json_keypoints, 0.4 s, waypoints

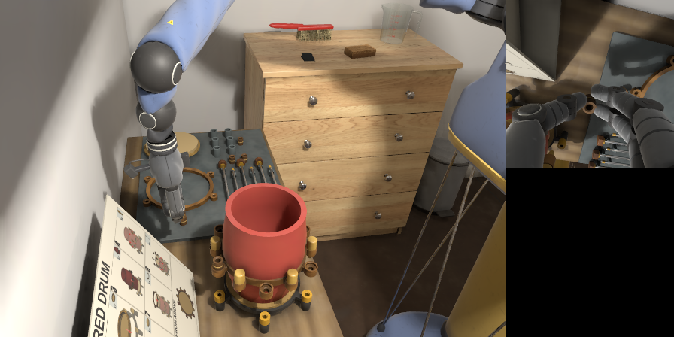R 814 -180 131, -6 -2 -100, 11 -99 1, 7, tips 0 -16 176, 15 10 176, -15 17 178. Base. Camera 810 571 782, -19 -79 -58, -98 21 3
{"arm": {"points": [820.8, -177.5, 251.0, 812.3, -166.2, 131.1, 815.3, -193.1, 131.4], "thumb": [0.0, -15.8, 175.9], "index": [15.2, 10.4, 175.6], "middle": [-15.2, 17.2, 178.4]}, "base": [0.0, 0.0, 0.000]}

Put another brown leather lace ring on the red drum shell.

{"arm": {"points": [765.2, -127.9, 295.9, 758.9, -116.8, 176.1, 754.7, -136.4, 176.2], "thumb": [0.0, -10.4, 173.8], "index": [15.2, 10.5, 175.6], "middle": [-15.2, 8.4, 175.3]}}
